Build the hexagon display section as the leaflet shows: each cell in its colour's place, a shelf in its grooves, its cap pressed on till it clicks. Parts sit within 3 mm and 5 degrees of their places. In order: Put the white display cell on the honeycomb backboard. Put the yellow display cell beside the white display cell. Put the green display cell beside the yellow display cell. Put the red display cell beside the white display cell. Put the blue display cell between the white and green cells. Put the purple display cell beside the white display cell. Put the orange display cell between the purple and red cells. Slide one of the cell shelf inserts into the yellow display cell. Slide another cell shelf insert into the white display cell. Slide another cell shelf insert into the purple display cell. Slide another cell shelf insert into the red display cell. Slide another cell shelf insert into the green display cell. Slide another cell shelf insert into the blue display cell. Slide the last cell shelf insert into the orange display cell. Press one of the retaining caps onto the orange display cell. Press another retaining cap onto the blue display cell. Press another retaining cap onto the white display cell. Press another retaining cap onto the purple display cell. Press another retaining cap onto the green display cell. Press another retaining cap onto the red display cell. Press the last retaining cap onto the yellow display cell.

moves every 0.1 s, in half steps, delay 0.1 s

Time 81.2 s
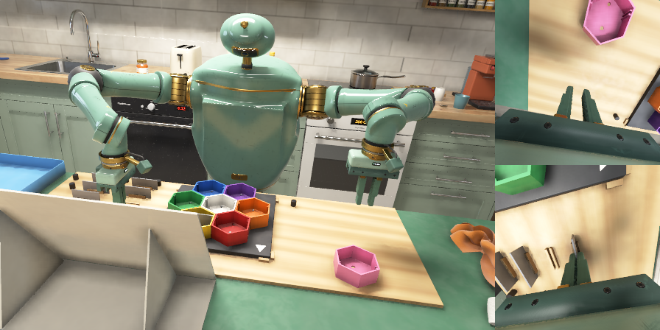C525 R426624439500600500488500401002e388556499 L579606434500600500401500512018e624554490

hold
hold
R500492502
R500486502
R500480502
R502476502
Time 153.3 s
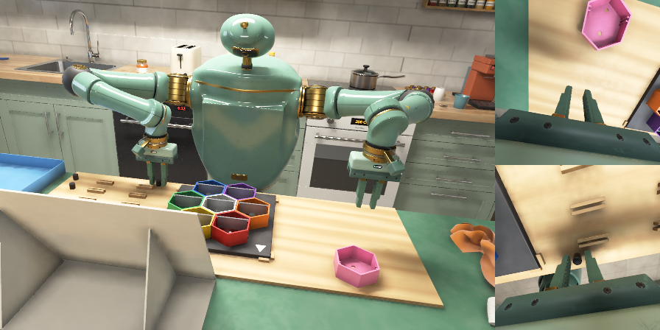C525 R440628484499600500401499512027e376559514 L579606431500600501401500513022e623555488

hold
R500500502500500500473
hold
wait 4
R500486500
R502472500
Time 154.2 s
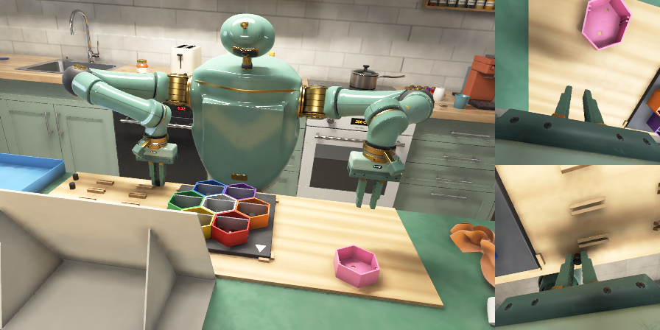C525 R440628484499600500401499512015e376559514 L579606431500600501401500513022e623555488

R511458493
R526452479
R547452458e540464451
R566458443e558460434
R575466436e568472429
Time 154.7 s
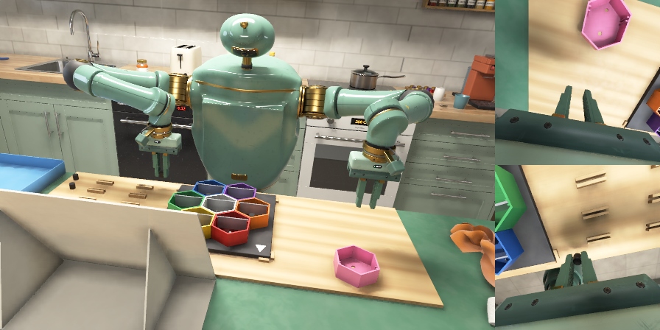C525 R444619480499600500401499512015e381553509 L579606431500600501401500513022e623555488

R576474434
R578482432
R580486432
R580492432
R578498432
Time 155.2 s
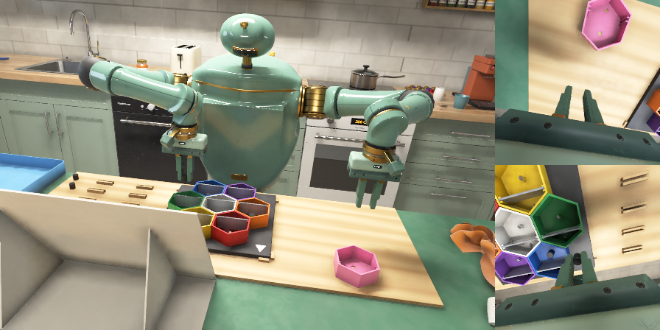C525 R466611460499600501401499512015e402548490 L579606431500600501401500513022e623555488

R578502432
R574506434
R560516446
R542524463
R522530479
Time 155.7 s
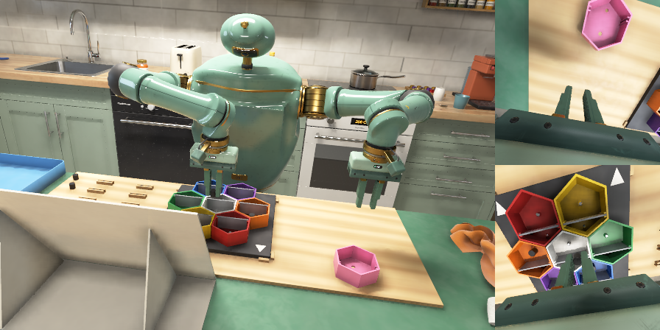C525 R486612443499600501401499512015e426550479 L579606431500600501401500513022e623555488

R505532493
R498528500
R498520502
R498510500
hold
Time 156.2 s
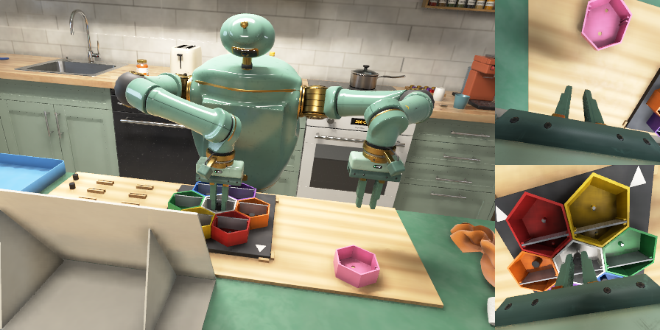C525 R489620440499600500401499512015e429554477 L579606431500600501401500513022e623555488

hold
hold
R500504502
R500510504
R500516502
R500516500
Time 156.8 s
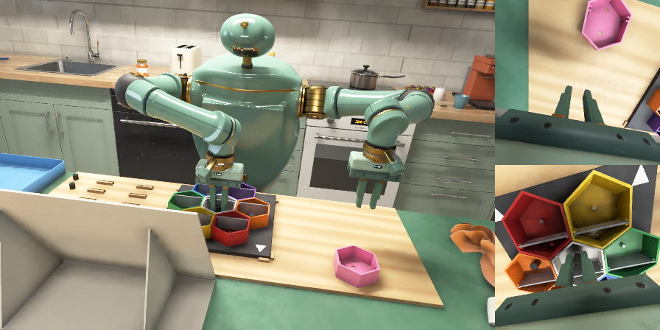C525 R489621440499600500401499512015e429555477 L579606431500600501401500513022e623555488

R500514502
R500512502
R500512500
R500514500
hold
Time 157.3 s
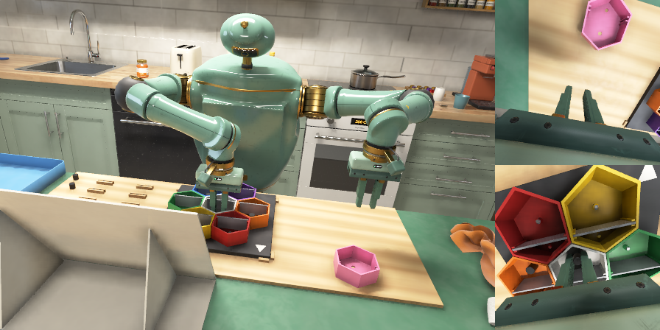C525 R489624440499600500401499512015e429557477 L579606431500600500401500513022e623555488

hold
R500504500
R500498502
R500496502
hold
hold
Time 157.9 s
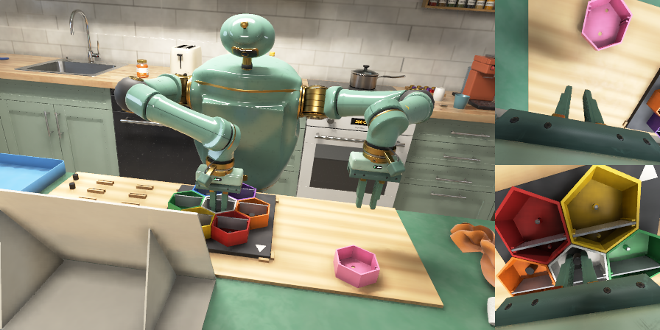C525 R489625440499600500401499512015e429557477 L579606431500600501401500513022e623555488

hold
R500496502500500500515
R500496500500500500512
hold
hold
R500498502
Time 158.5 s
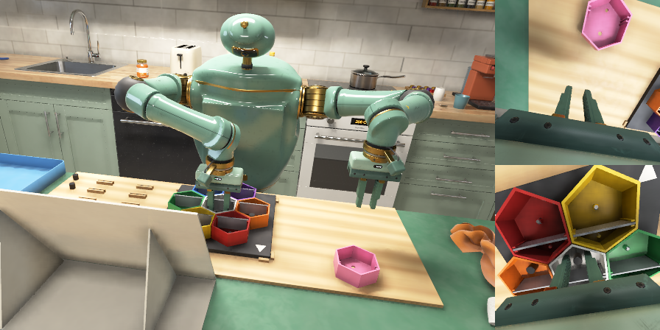C525 R489624440500600500401500512027e429557477 L579606431500600501401500513022e623555488

R500488502
R500474502
R498462502
R494456503
R475462507
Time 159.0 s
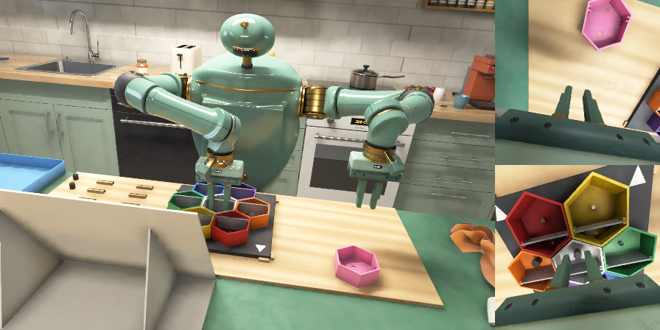C525 R489618440500600500401500512027e428554478 L579606431500600501401500513022e623555488

R451472514
R426482521
R409488528
R401492531
R401494531500500502500
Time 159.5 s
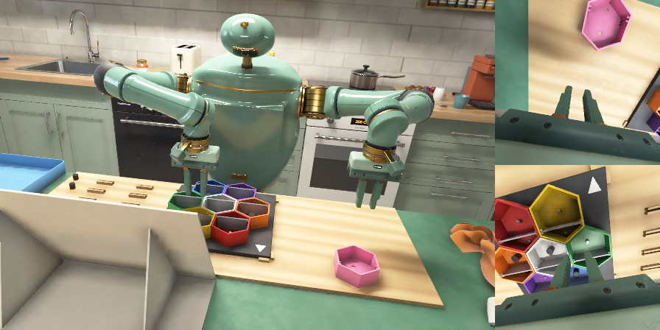C525 R471612445500600499401500512027e414549483 L579606431500600501401500513022e623555488

R403496530
R401498529
R401500528
R401500528
R401502530
